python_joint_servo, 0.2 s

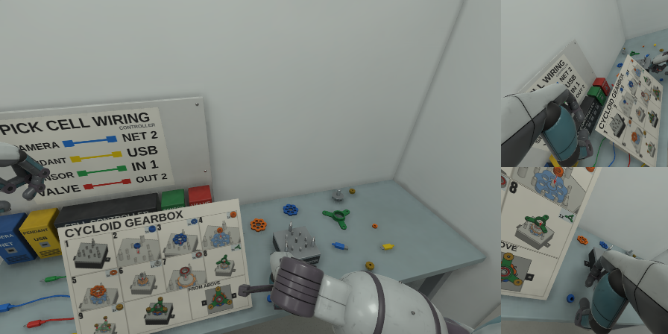R joints 9 47 -27 139 4 -99 75, 435 -265 901, 0 0 -100, 86 -52 0, 14, tips 24 34 133, 26 83 135, 9 54 93. L joints 109 63 -90 111 97 -59 -2, 643 217 1228, 0 0 -100, -65 76 0, 8, tips 24 -38 133, 26 -79 136, 9 -54 93. Torso joints 553. Base. Camera 129 -38 1552, 75 -35 -56, -42 -91 0
right.servo_j([0.157, 0.813, -0.479, 2.425, 0.067, -1.727, 1.303])
right.gripper.move(0.014)
right.move_thumb(0.024, 0.034, 0.133)
right.move_index(0.026, 0.083, 0.135)
right.move_middle(0.009, 0.054, 0.093)
left.servo_j([1.902, 1.099, -1.570, 1.931, 1.702, -1.026, -0.032])
left.gripper.move(0.008)
left.move_thumb(0.024, -0.038, 0.133)
left.move_index(0.026, -0.079, 0.136)
left.move_middle(0.009, -0.054, 0.093)
torso.move(0.553)
base.move(0.000, 0.000, 0.000)

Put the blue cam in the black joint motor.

right.servo_j([0.161, 0.792, -0.521, 2.390, 0.037, -1.682, 1.289])
right.move_index(0.025, 0.083, 0.135)
right.move_middle(0.008, 0.054, 0.093)
left.move_index(0.026, -0.078, 0.136)
left.move_middle(0.009, -0.055, 0.092)
